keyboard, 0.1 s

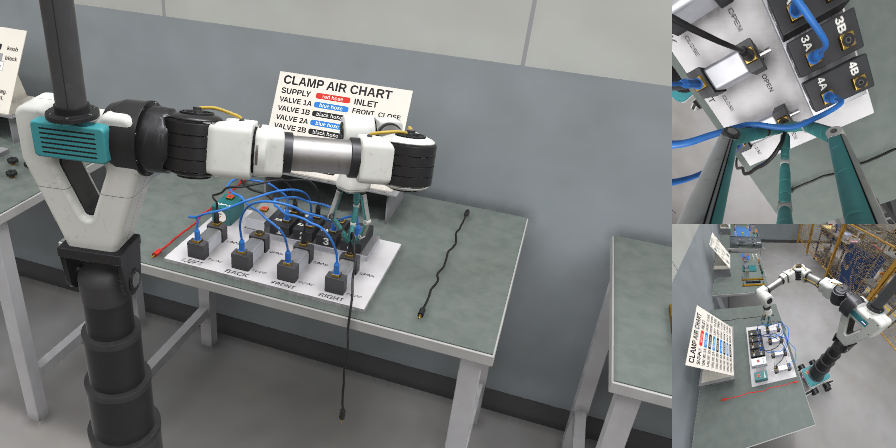R 78 854 1470, 1 100 0, 97 -1 24, 2, tips 0 -5 200, 6 0 198, -8 7 200. Base. Camera 1803, 2 48 87, 100 -5 0

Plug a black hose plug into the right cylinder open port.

> x2
